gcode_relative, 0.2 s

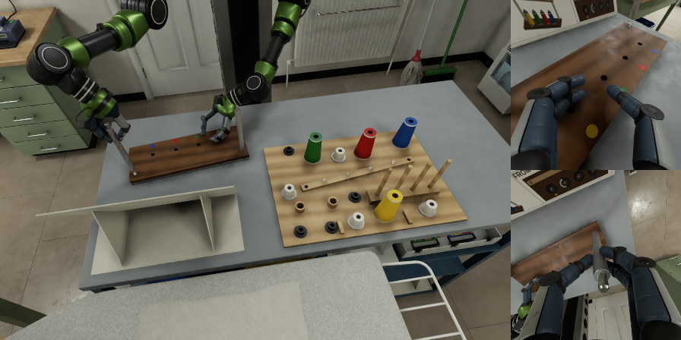R 543 -488 204, -2 -5 -100, -31 -95 6, 5, tips 0 -10 144, 12 13 146, -12 11 146. L 447 -237 44, 56 -66 -50, -76 -65 0, 30, tips 0 24 145, 12 -23 147, -12 -23 146. Base. Camera 1207 -209 813, -59 10 -80, 21 98 -4

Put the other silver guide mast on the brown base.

T1 G91 G1 X-0.5 Y-0.6 Z0.3 A0.0 B0.0 C0.0 S0.0
T2 G91 G1 X-0.1 Y-0.1 Z-0.4 A0.0 B0.0 C0.0 S30.4
